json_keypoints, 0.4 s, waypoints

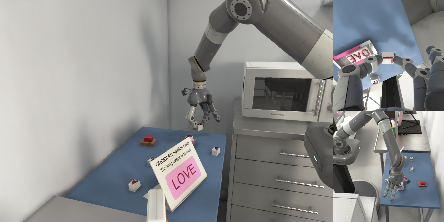R 548 -266 83, -1 -3 -100, -49 -87 3, 24, tips 0 -26 175, 30 95 176, 0 21 177, -30 105 173. Base. Camera 340 693 454, 34 -89 -30, -93 -35 -2
{"arm": {"points": [549.4, -262.2, 202.7, 558.7, -247.2, 82.0, 537.2, -285.1, 83.5], "thumb": [0.0, -26.1, 175.1], "index": [30.3, 95.1, 176.3], "middle": [0.0, 20.9, 176.8], "ring": [-30.3, 104.5, 172.5]}, "base": [0.0, 0.0, 0.000]}

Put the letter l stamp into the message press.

{"arm": {"points": [564.8, -255.1, 198.7, 574.6, -249.4, 78.3, 548.5, -264.1, 79.2], "thumb": [0.0, -7.8, 168.2], "index": [30.3, 95.6, 176.3], "middle": [0.0, -6.5, 165.0], "ring": [-30.3, 107.8, 170.3]}, "base": [0.1, 0.0, 0.000]}
